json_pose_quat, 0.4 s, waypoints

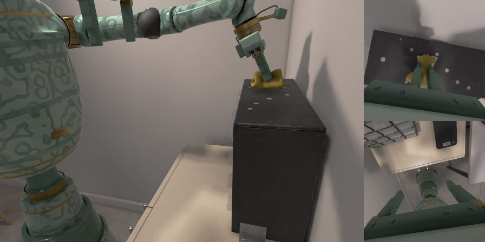R 411 -23 473, 0 0 -100, 0 -100 0, 110. L 719 210 343, 42 -2 -91, -6 -100 0, 15. Camera 685 -427 474, -31 87 -38, 95 31 -8
{"right": {"position": [0.411, -0.023, 0.473], "rotation": [0.000, 1.000, 0.000, -0.001], "gripper": 0.110}, "left": {"position": [0.719, 0.210, 0.343], "rotation": [0.004, 0.977, -0.027, 0.213], "gripper": 0.015}}

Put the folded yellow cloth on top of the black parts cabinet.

{"left": {"position": [0.718, 0.211, 0.340], "rotation": [0.003, 0.976, -0.026, 0.214], "gripper": 0.007}}
